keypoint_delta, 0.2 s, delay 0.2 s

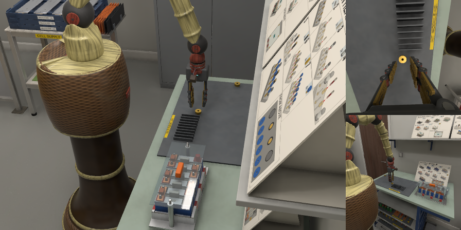R 61 1067 1533, -1 100 0, -98 0 22, 40. Base. Camera 1136, -3 59 80, 100 4 0

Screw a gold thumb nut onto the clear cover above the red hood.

R500502498 B500500500
